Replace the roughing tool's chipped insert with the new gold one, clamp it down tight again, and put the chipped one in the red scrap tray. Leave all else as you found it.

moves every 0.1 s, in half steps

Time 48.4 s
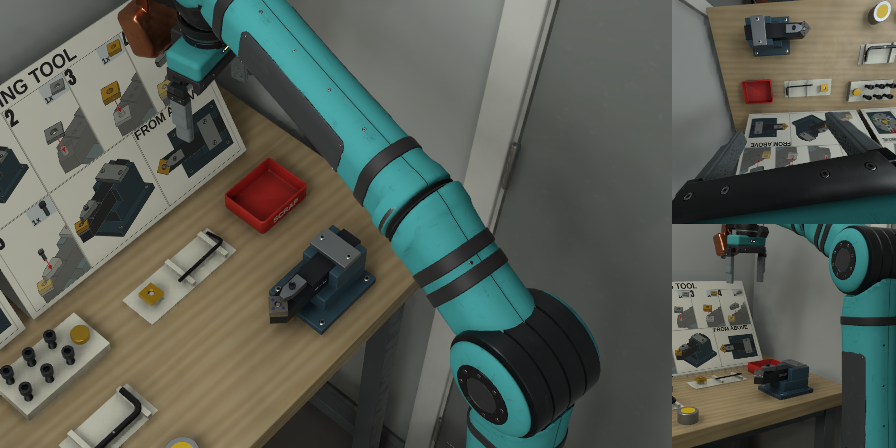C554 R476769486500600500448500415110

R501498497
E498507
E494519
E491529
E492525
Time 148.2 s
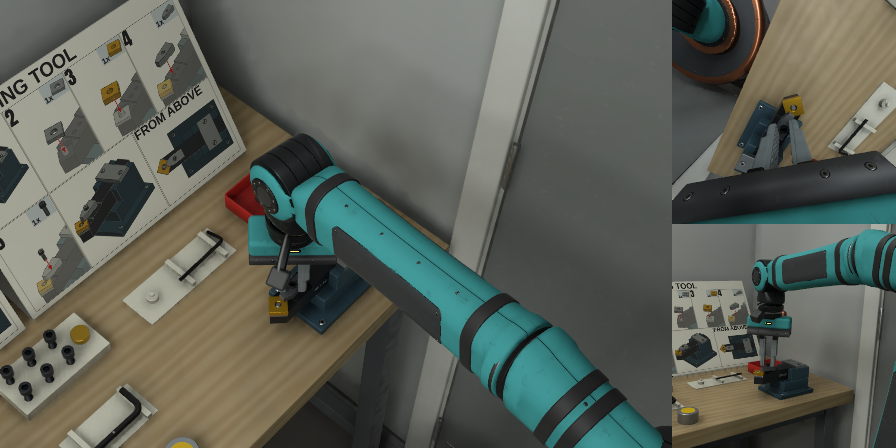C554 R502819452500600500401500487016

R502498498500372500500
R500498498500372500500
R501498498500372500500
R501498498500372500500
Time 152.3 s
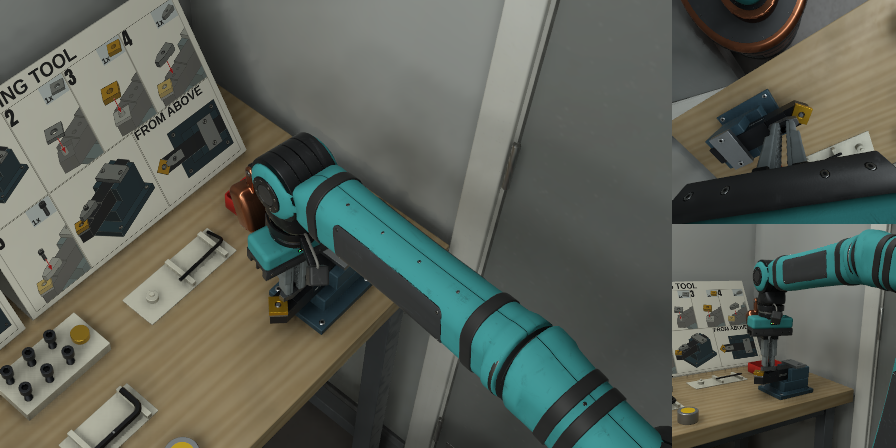C554 R502819452500600500411499454008

R502496497501630498500
R503496497501628498500
R502496498500628500500
R502496498500628500500
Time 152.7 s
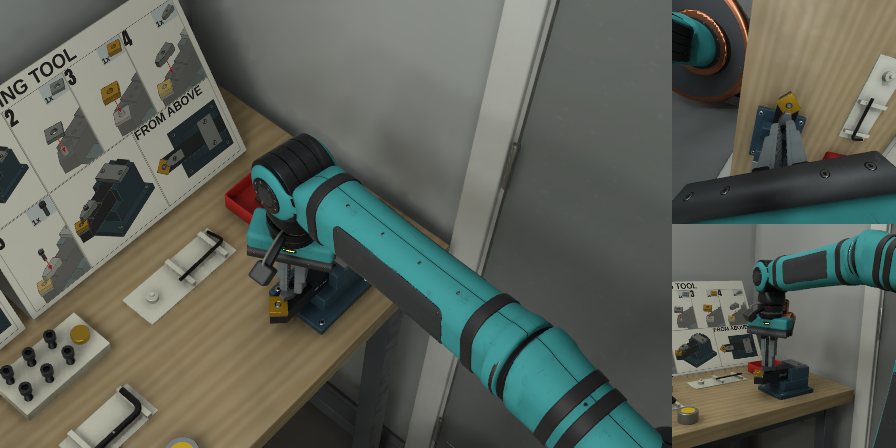C554 R502819452500600500405500532008

R502496498500628500500
R501496497500628500500
R500496497500628500500
R501496499500628500500
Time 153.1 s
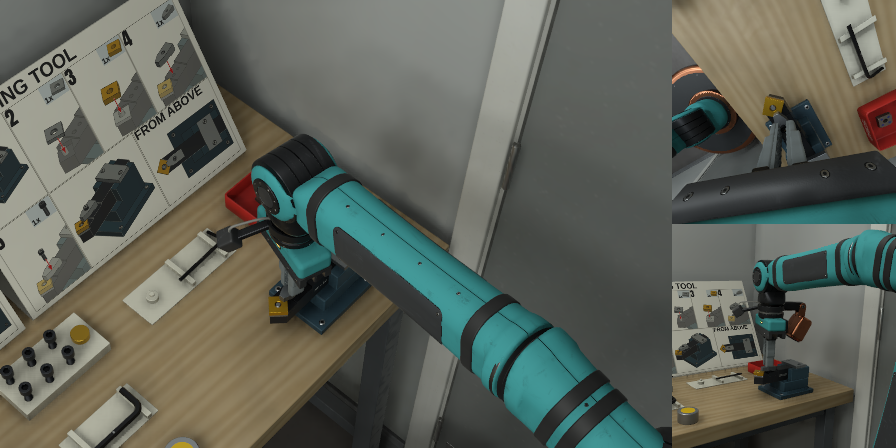C554 R502819452500600500458500591008

R501496498500628500500
R501496498500628500500
R502496498500628500500
R502496498498628500500
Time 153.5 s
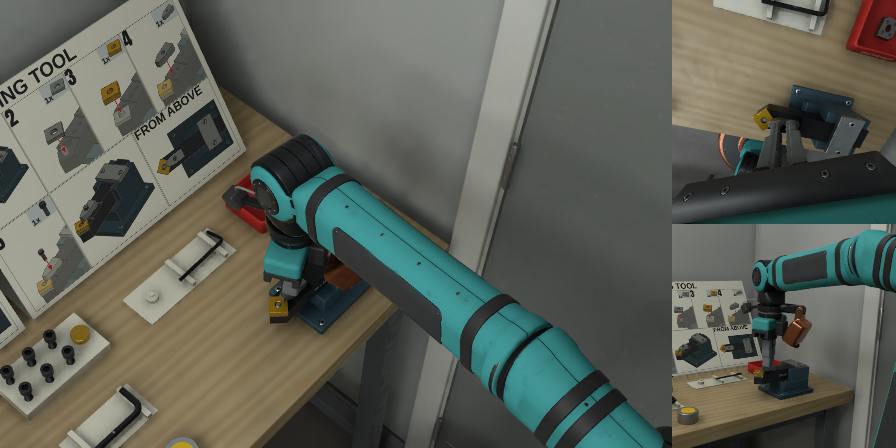C554 R502820452500600500536500593008

R502496499498598501500
R502496499
R502496499500516500500
hold
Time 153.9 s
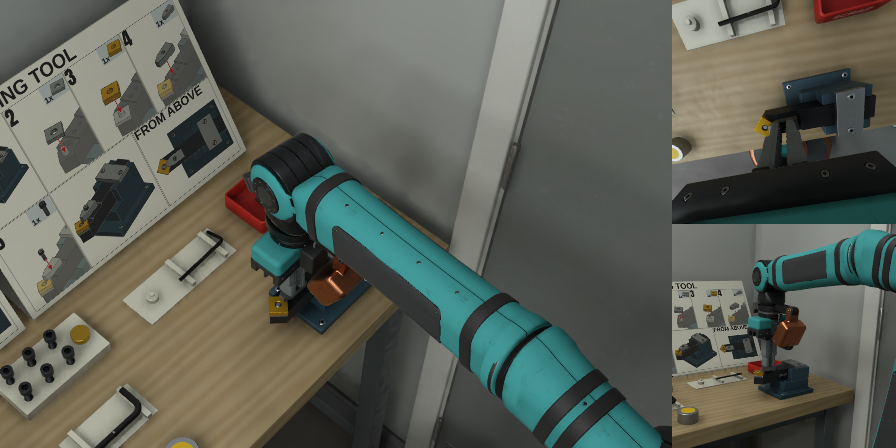C554 R502820452500600500565500576008

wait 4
R503494500
hold
hold
R502494499500472500515
R502494499501442502508
R502494499501406502500
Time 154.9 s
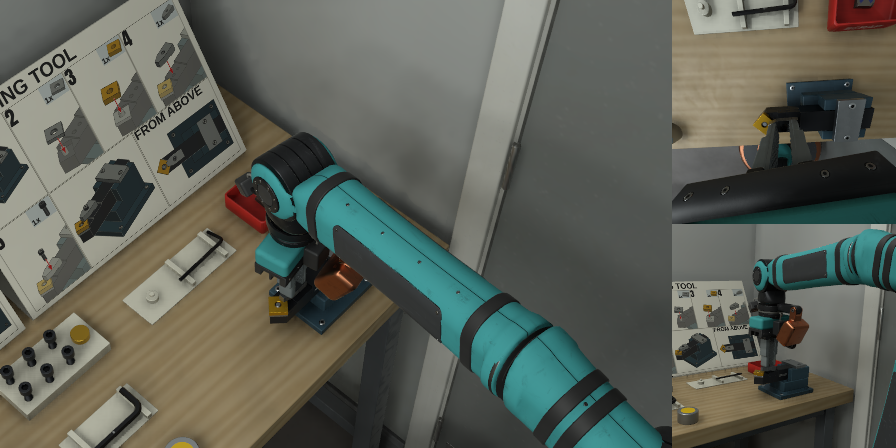C554 R502819452500600500546500589016

R502498499500388500500
R502500499500376500500
R502500500500372500500
R502498498500370500500
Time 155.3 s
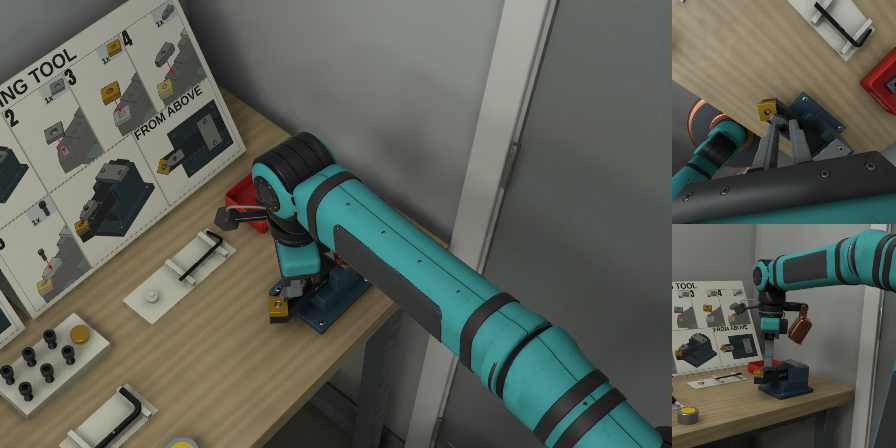C554 R502819452500600499471501596016

R500498498502372500500
R501498498502372501500
R503498499502372501500
R503498500500372500500
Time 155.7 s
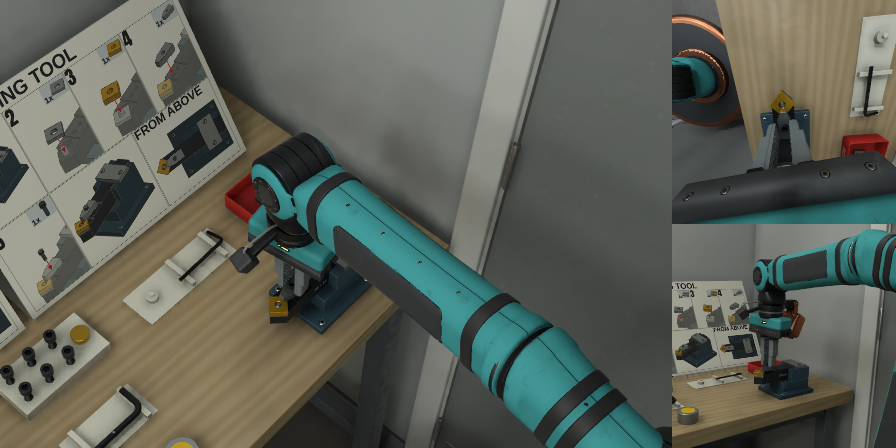C554 R502819452500600500411500546016

R502498499500372500500
R499498498500372500500
R500496498500372500500
R502496498500372500500
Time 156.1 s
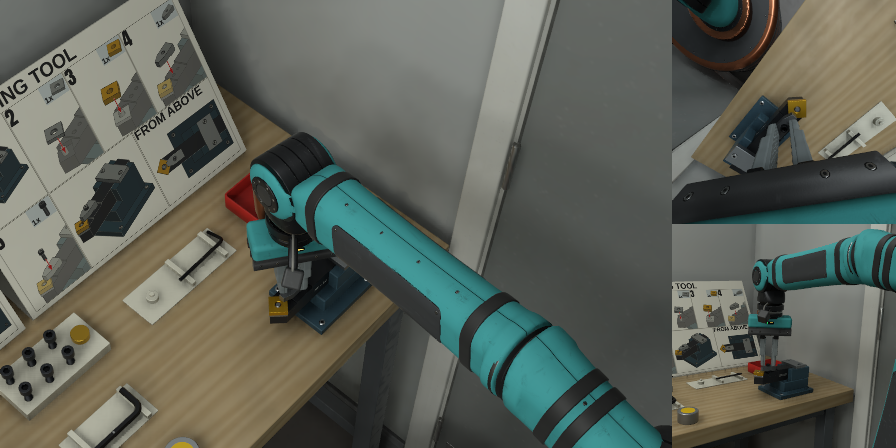C554 R502819452501600500405501467016

R502498499500370502500
R503498499499370502500
R501498498500372500500
R501498499500372500500
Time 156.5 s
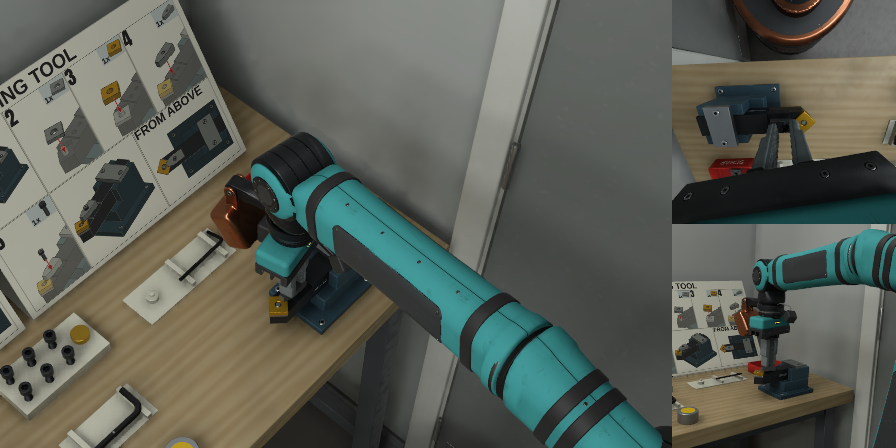C554 R502819452501600500458500409016

R501498497500372500500
R502498499500372500500
R500498500500372500500
R500498500500372500500
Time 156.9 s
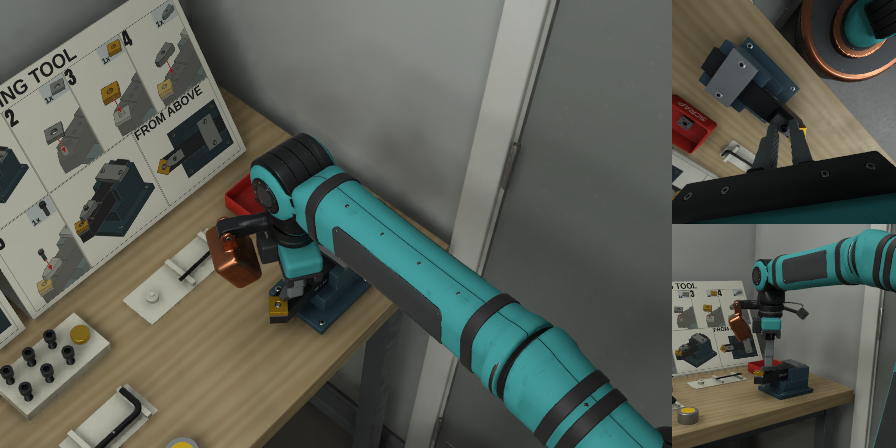C554 R502819452500600501537500407016

R501498498498372501500
R503498499499372502500
R503498500500372500500
R502498499500372500500
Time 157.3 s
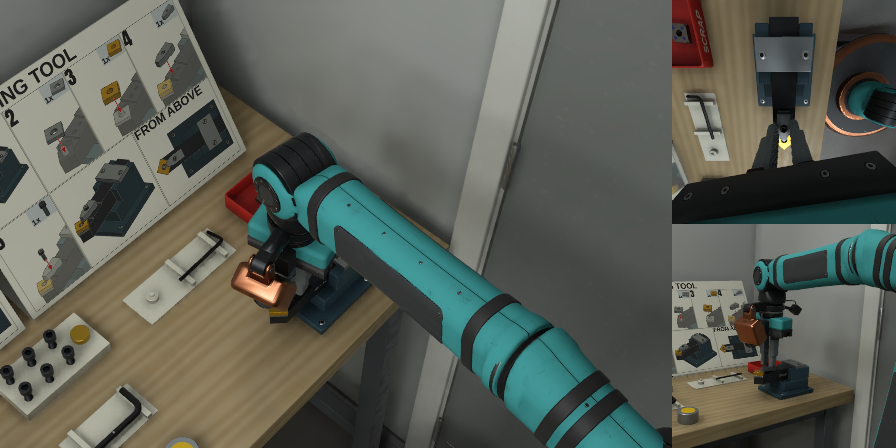C554 R502819452500600500593500462016

R501498497499372498500
R499498498500372500500
R502498498500402500500
R502498498500446500500
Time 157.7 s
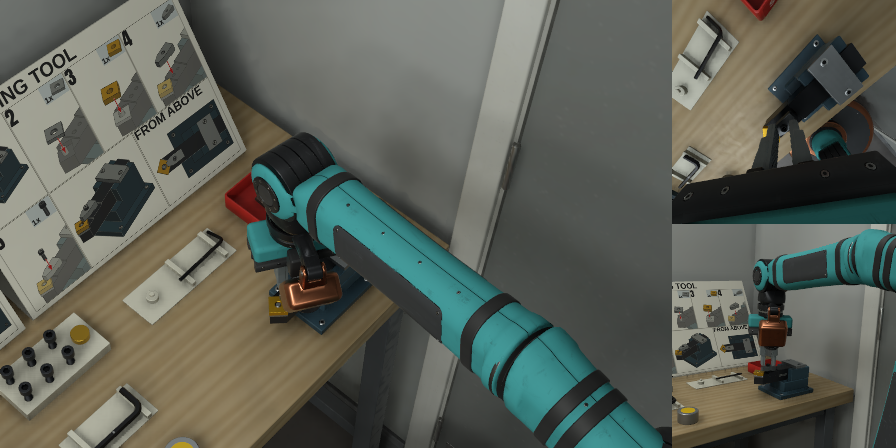C554 R502819452500600500595500532016

hold
hold
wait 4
R501500498
hold
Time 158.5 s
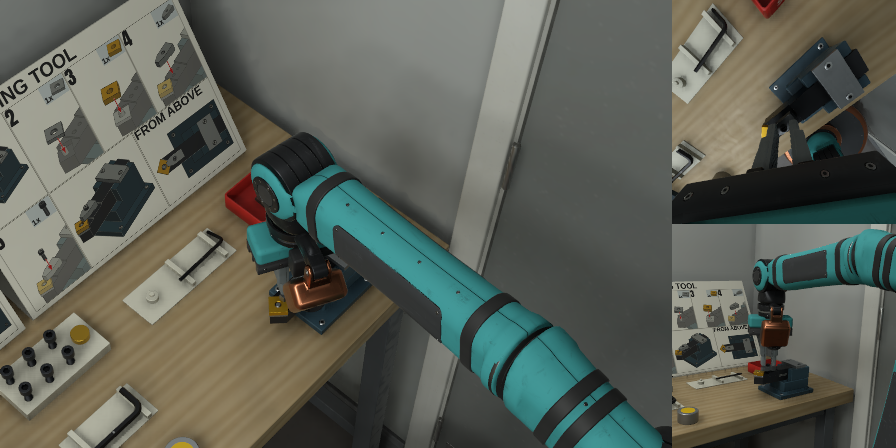C554 R502819452500600500594500535016

hold
hold
R500498500500528500484
R500498500500560500500
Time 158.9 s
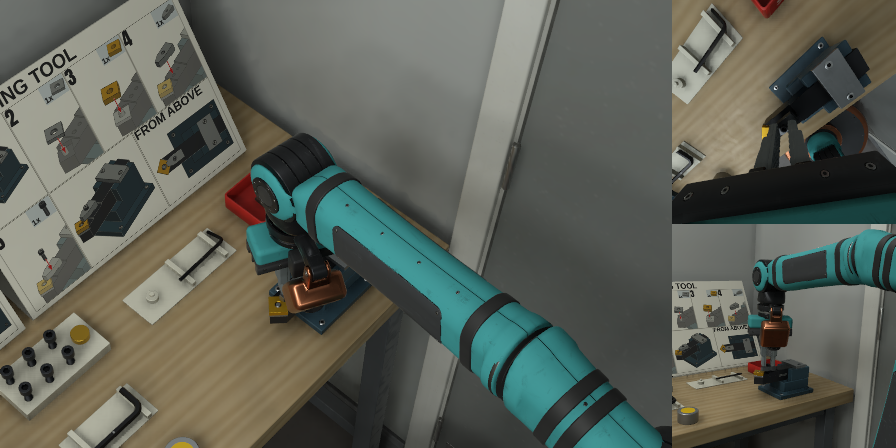C554 R502819452500600500595500531009

R500498500500596500500
R500498500502616500500
R500498500502628500500
R500498498502630500500
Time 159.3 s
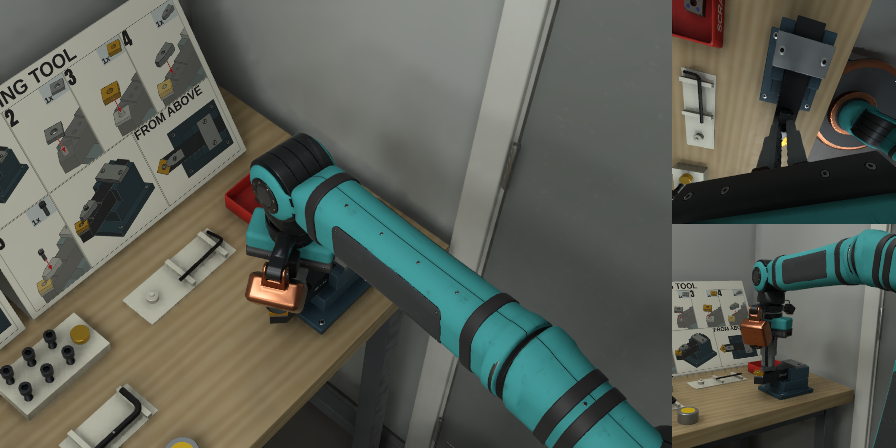C554 R502819452501600500594500466009

R502496499501630502500
R502496499501630502500
R501496499501630501500
R503496499502630501500
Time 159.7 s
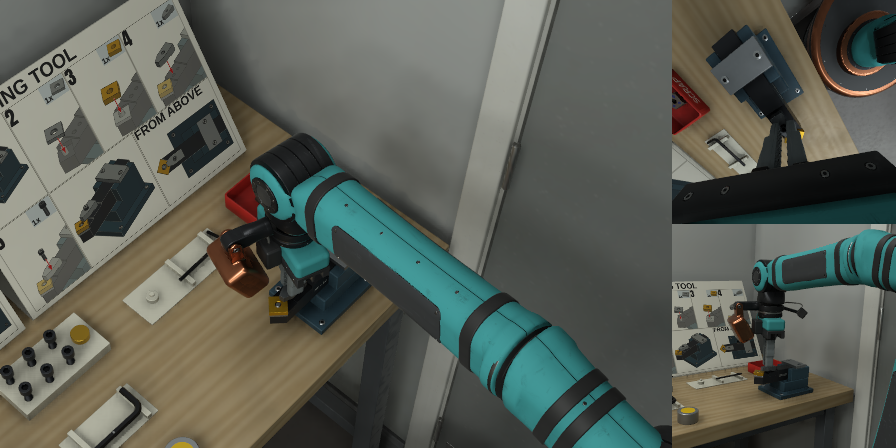C554 R502819452500600500539500408009

R503496499502630501500
R502496498500630500500
R502496498500630500500
R502496498500630500500
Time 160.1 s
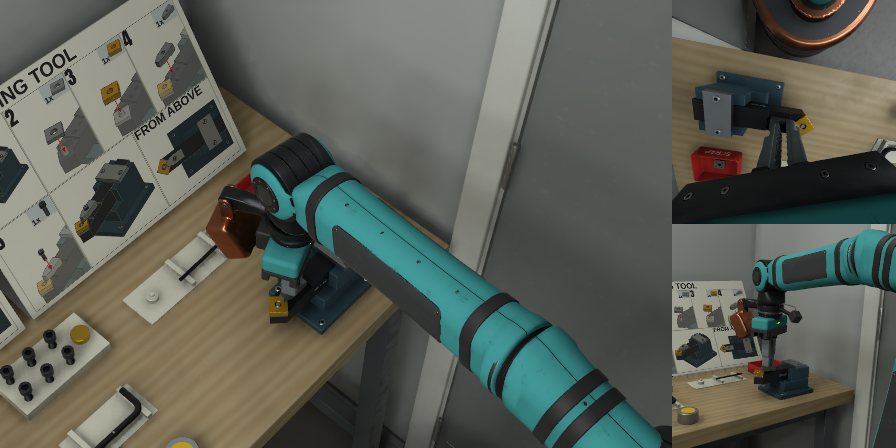C554 R502819452500600500460500408009

R501496497500630500500
R502498499500630500500
R501498499500630500500
R501496498500630500500
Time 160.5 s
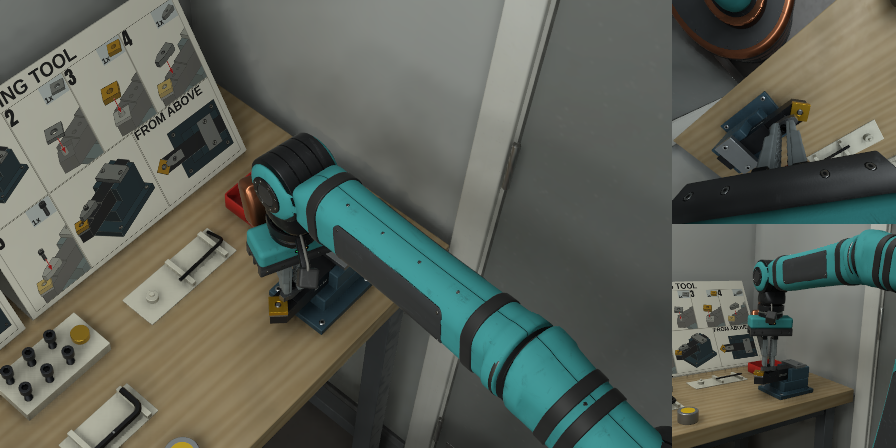C554 R502819452500600500406500467009

R501496498500630500500
R502496498500630500500
R502496498500630500500
R501496498500632500500
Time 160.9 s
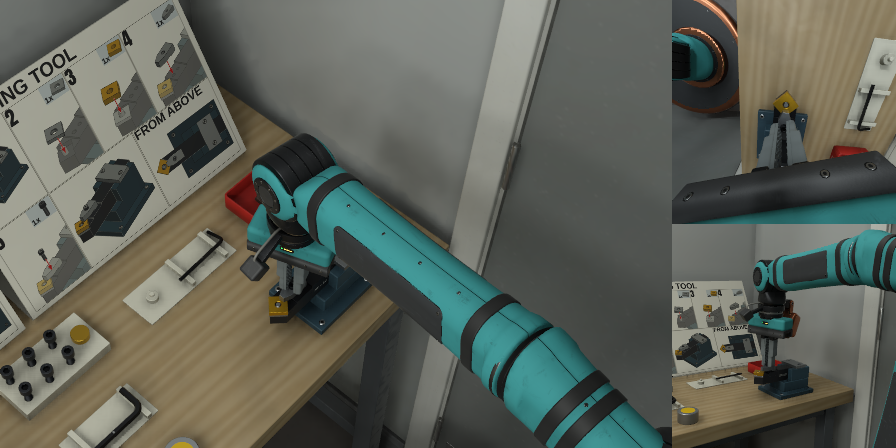C554 R502819452499600500411499546009

R501496497499632498500
R502496499499630498500
R501496498500630500500
R501496498500630500500
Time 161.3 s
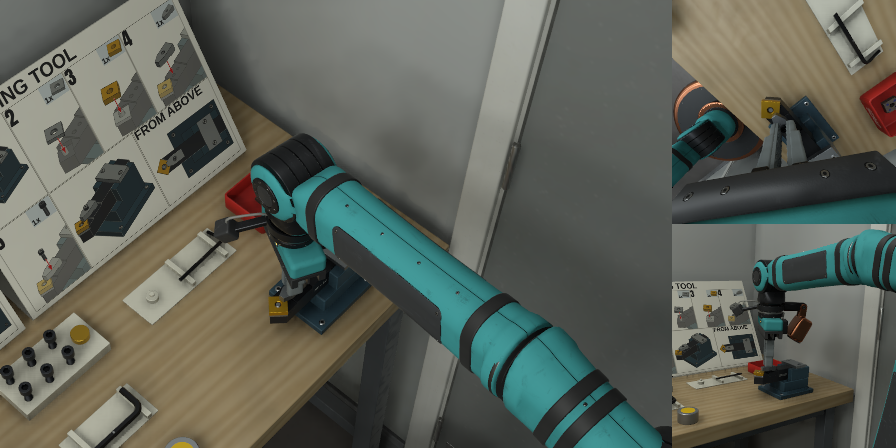C554 R502819452500600500473500596008

R501496498500628500500
R500496500498594500500
R502496500500552500500
hold
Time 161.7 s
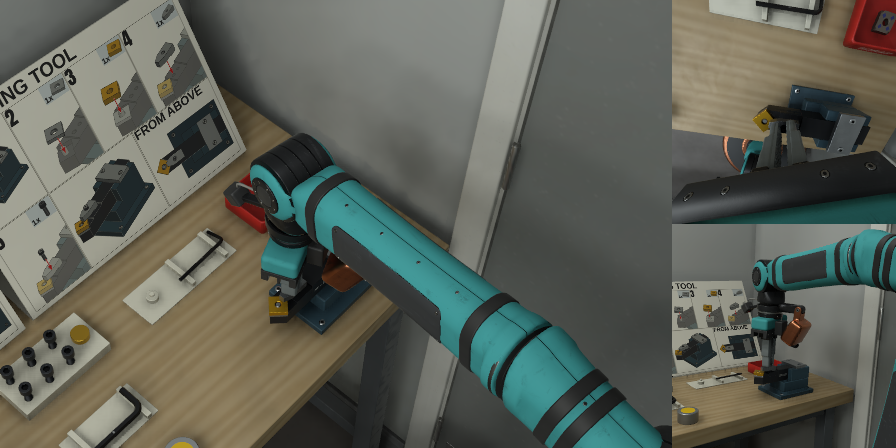C554 R502819452500600500534500594009

hold
hold
R502496499500500500514
R502496499500500500508
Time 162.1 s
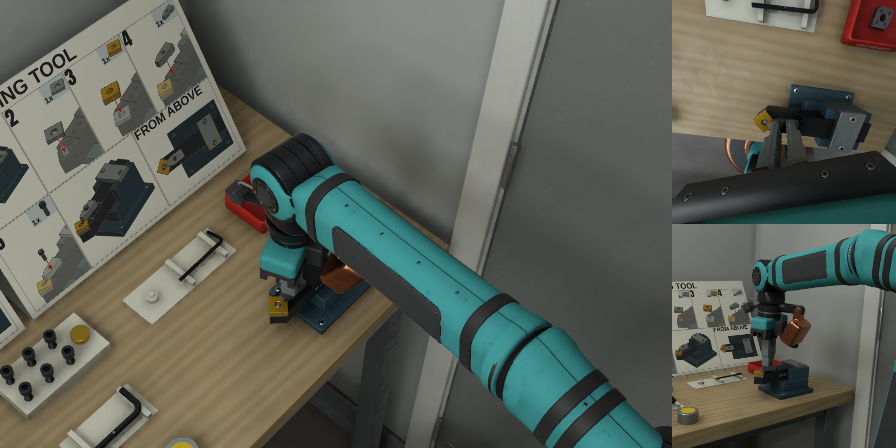C554 R502819452500600500535500594019

R502496499500498500500
R495486504500494500500
R486472509502486499500
R460472531506462500500
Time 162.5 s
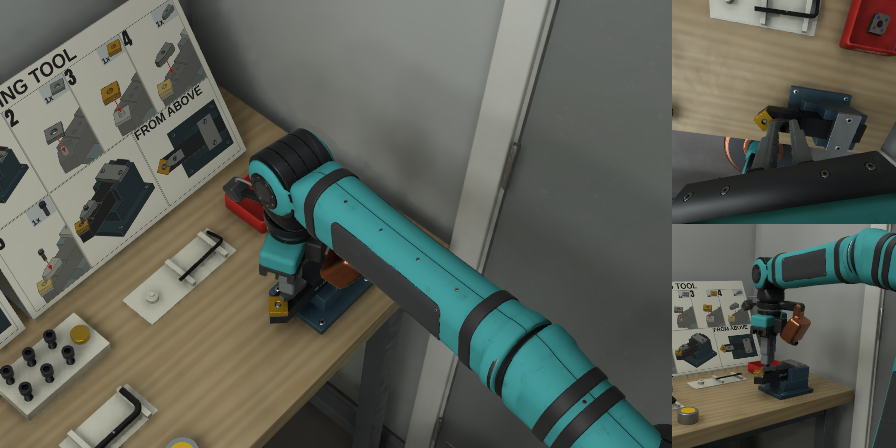C554 R501817453500600500532500595016

R431484557510434499500
R409500576515412500500
R401510579516400502500
R410532570516398506500
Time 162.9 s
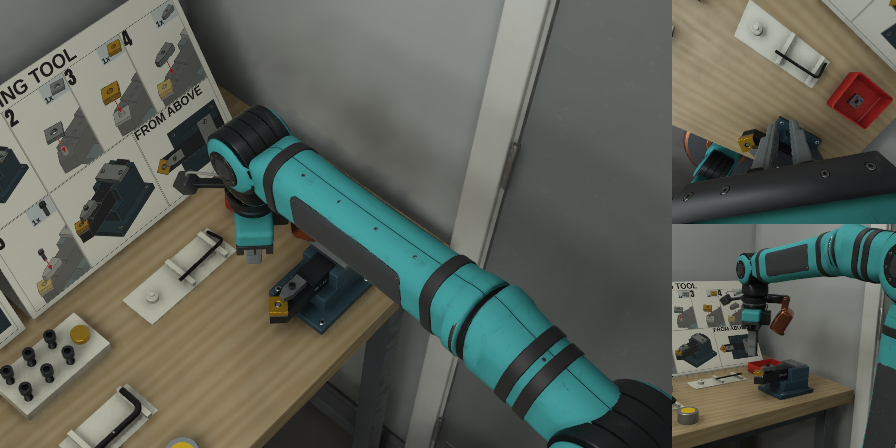C554 R486816465499600507484492598016

R421556562517398507500
R442572548514410509500
R458570532511426508500
R476554520507448507500
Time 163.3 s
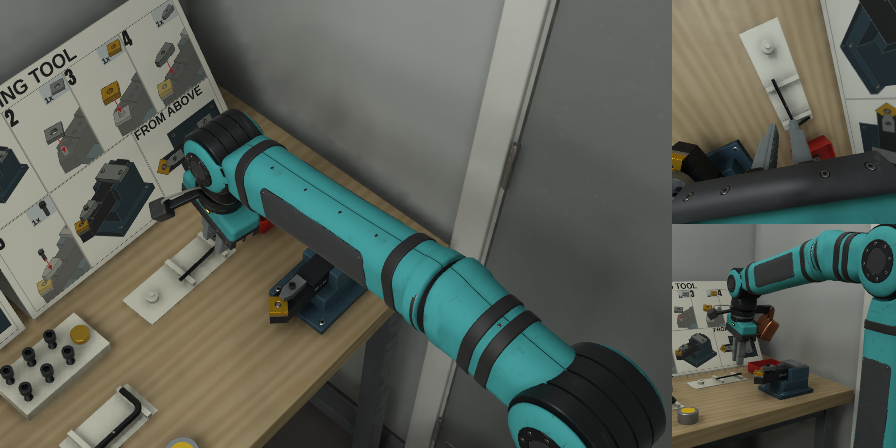C554 R474827475489599512434484573016

R485536511505466507500
R494518505
R500506500503494503500
R502500499
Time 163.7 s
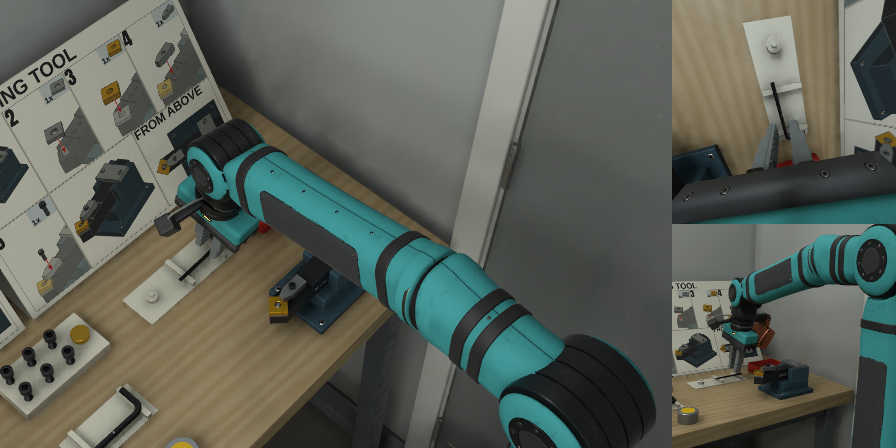C554 R472832476484598511424481562016

hold
hold
R500512500500500497500
R497526500
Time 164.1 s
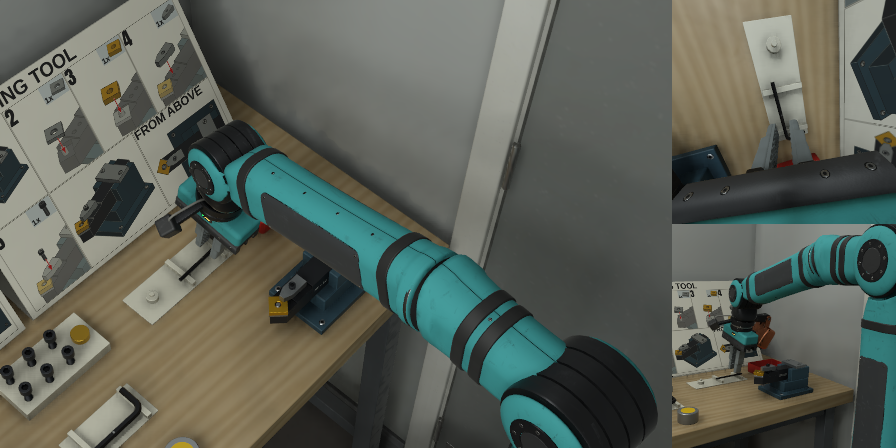C554 R472833476484598512424480562016

R496532501500500497500
R497526503
R498514501
hold
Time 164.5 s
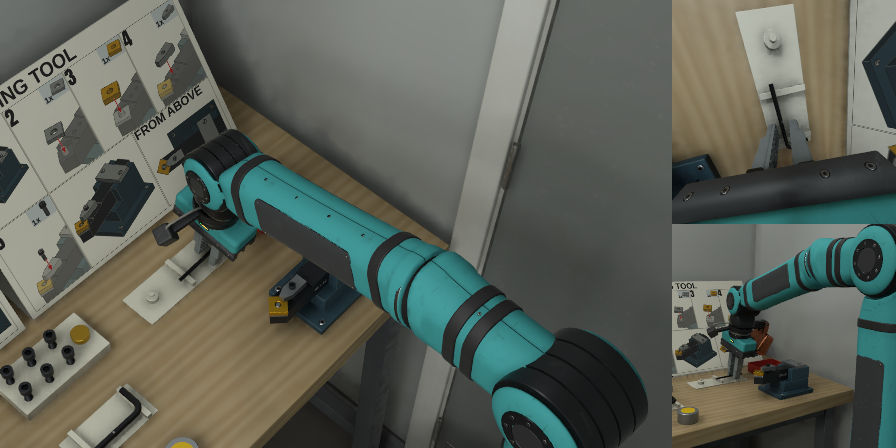C554 R471838477486598512424481562016

hold
hold
R502498499500500500483
hold
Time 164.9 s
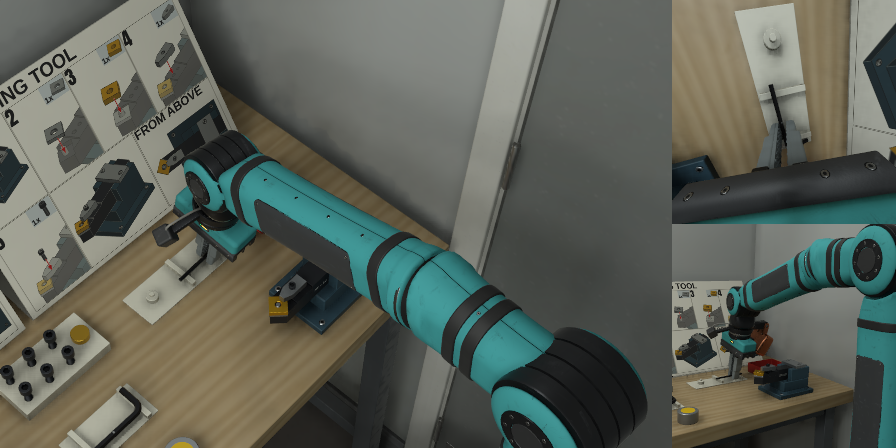C554 R471838477486598512424481562005

hold
hold
R502484496499498498500
R503460495497494497500
R511436491495476491500
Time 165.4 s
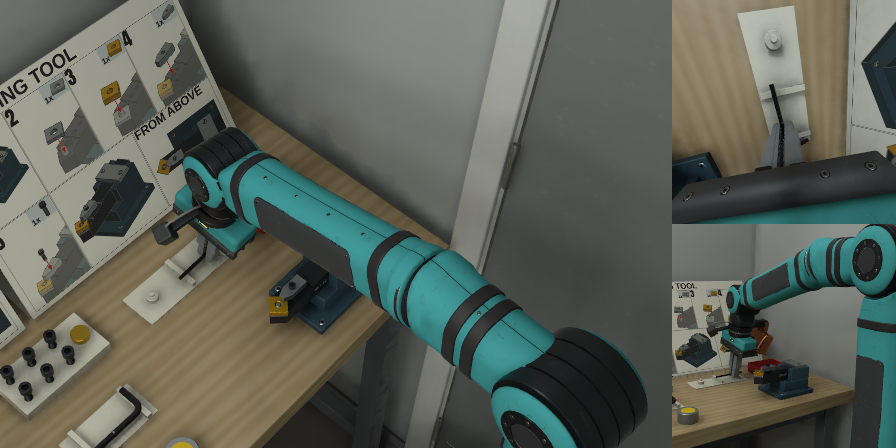C554 R472836477486598511423482561004

R520424484490452480500
R531422478484428467500
R537422476484412458500
R543424478489404452500
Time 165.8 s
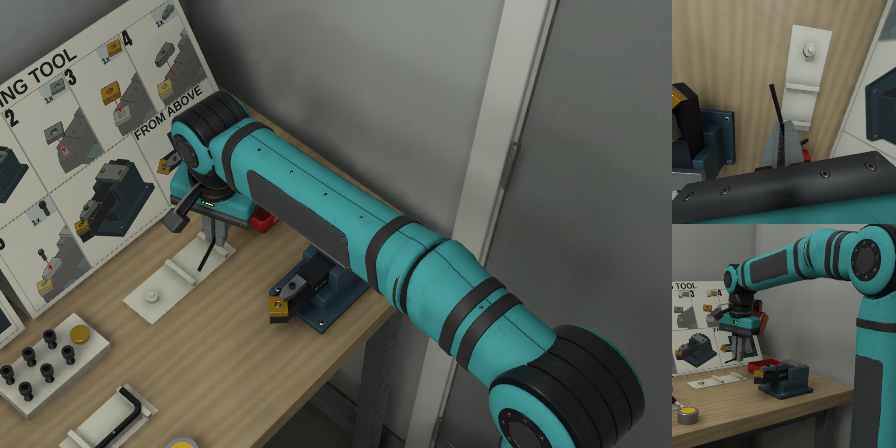C554 R476823474501600501404500528004

R544424481496402451500
R548430482504402449500
R551440481509402450500
R555452479519402453500
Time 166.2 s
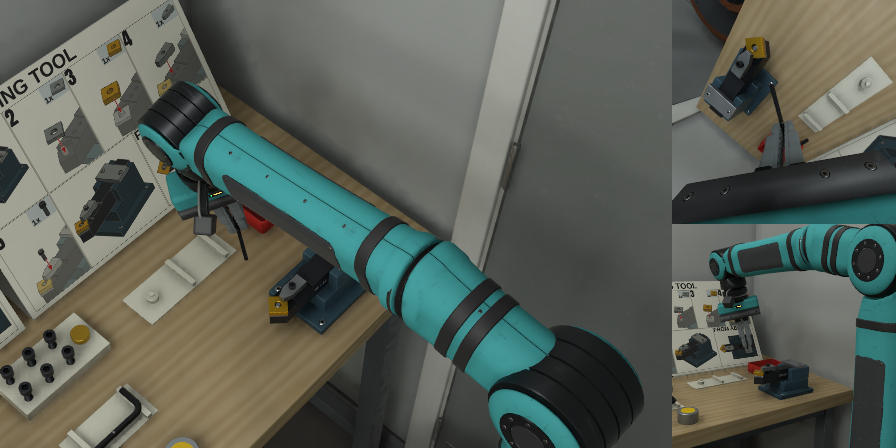C554 R484810471528595511410530468004

R559466478525402458500
R559476475532402462500
R559484472537402468500
R556486471540404475500
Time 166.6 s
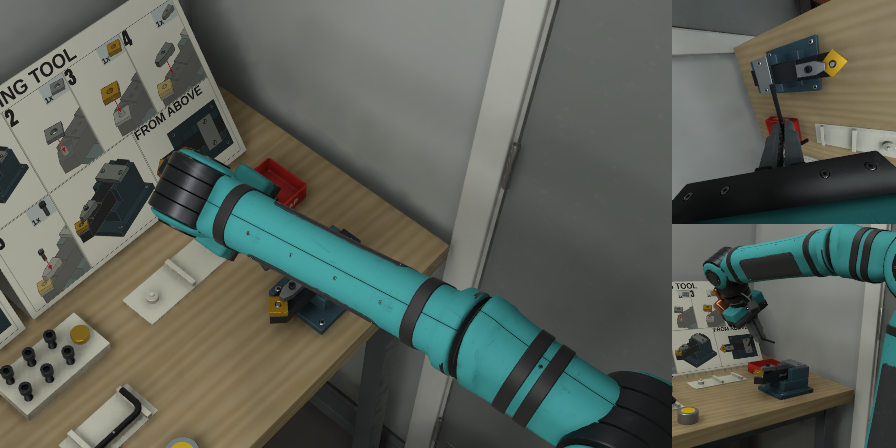C554 R495806466533582547453557433004

R554488469542406483500
R549490469542410490500
R543492465543412497500
R538494463541416501500
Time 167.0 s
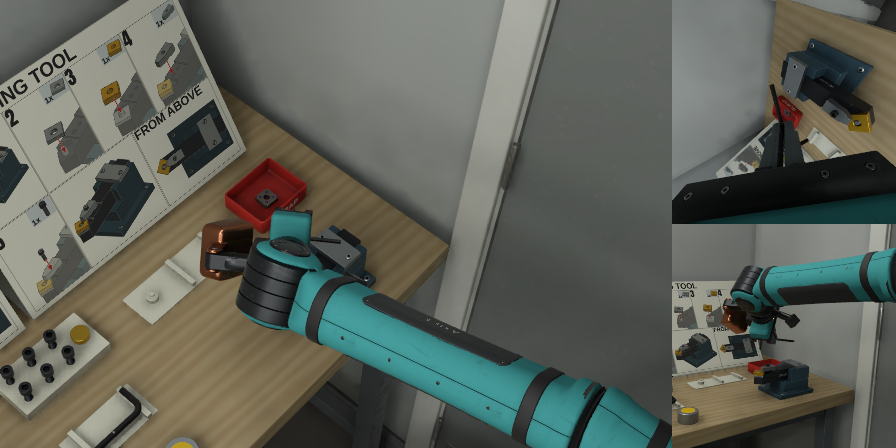C554 R504804461503563577498577437004

R531504467536428505500
R525516472527444507500
R516524485515466505500
R509524492
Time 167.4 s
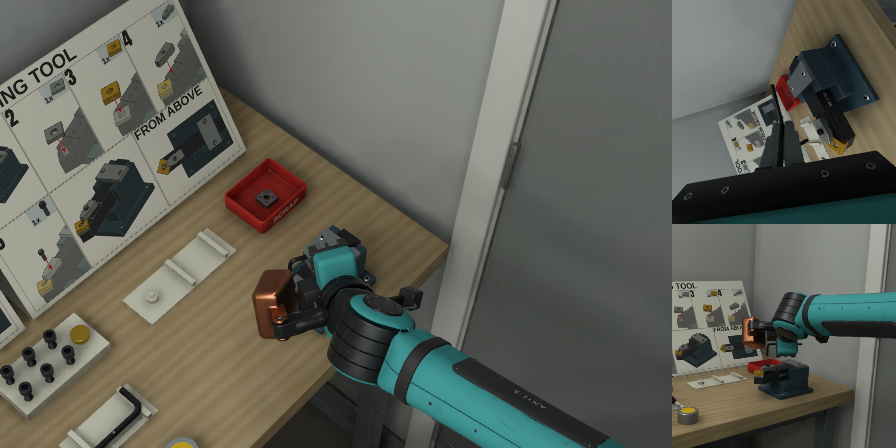C554 R508806456471548583517588455004

R504516500
hold
R501502503
hold
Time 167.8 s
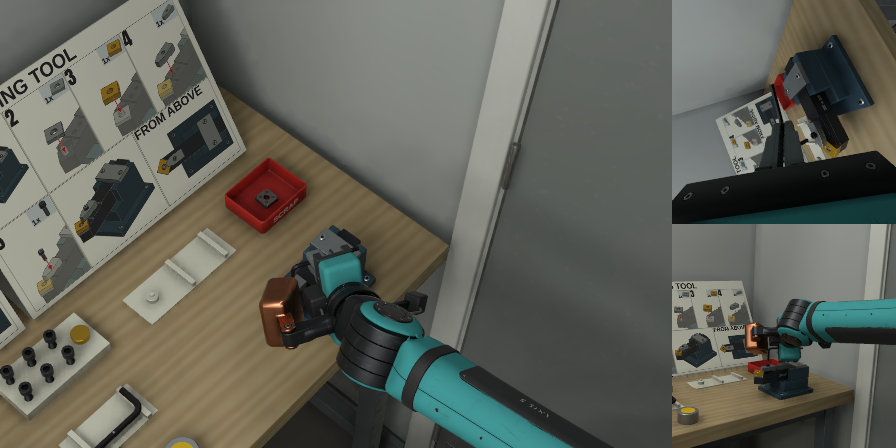C554 R509808456469547583517588456004

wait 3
R500500500
R499500502
hold
hold
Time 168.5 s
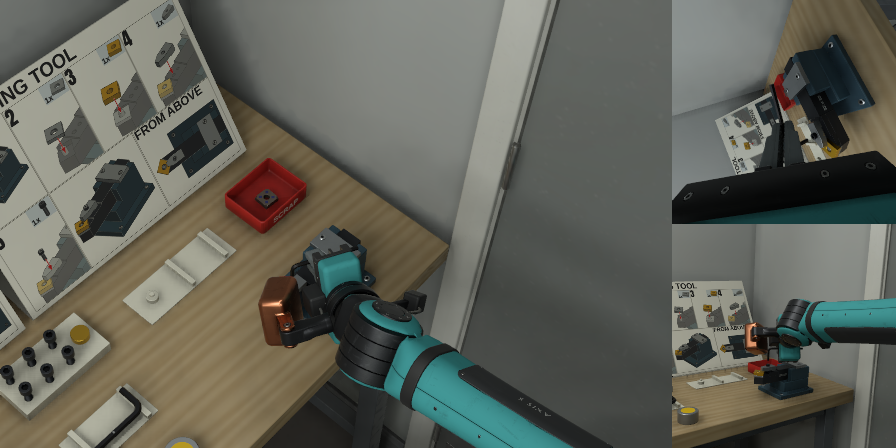C554 R509809456469547583517588456004

hold
R500504500500494500500
R499508502500490500500
R499510502
R500508500500494500500
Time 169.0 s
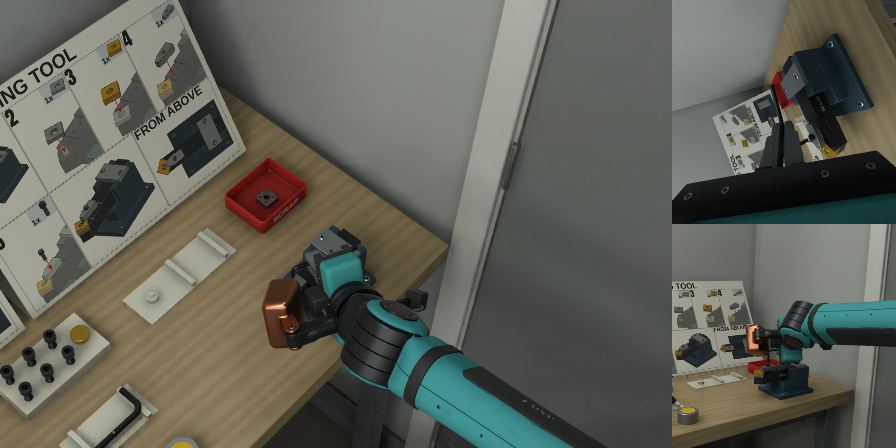C554 R509810457466547581519588456004

R499508502500494500500
R499506502500492500500
R502504501500502500500
R505502498500512500500
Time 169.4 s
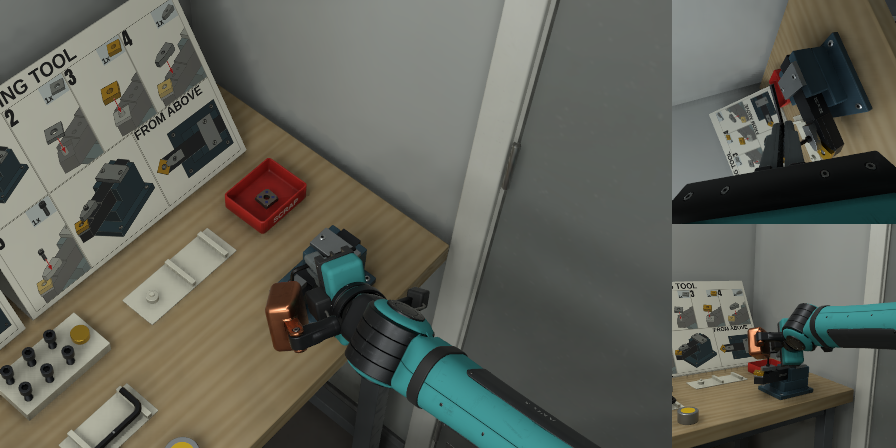C554 R508811457464547580520588457004

R503500499500510500500
R500500500500500500500
R499500502
R500502500500496500500
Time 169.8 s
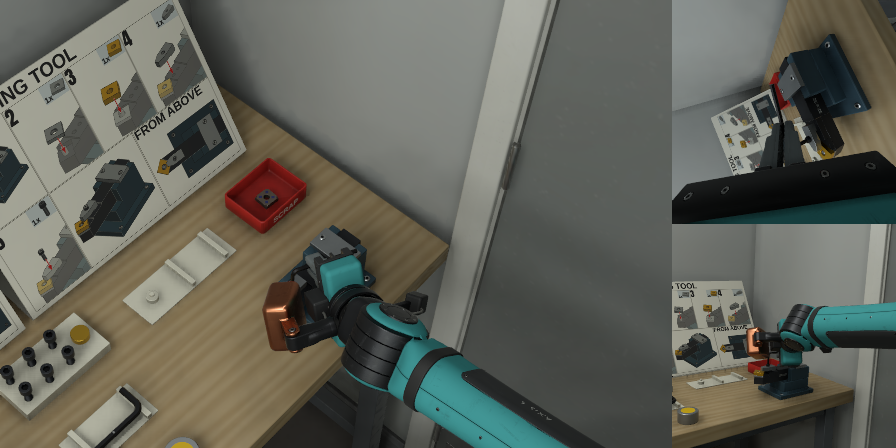C554 R509811457466547581519588456004

hold
hold
hold
R502500496498516499500
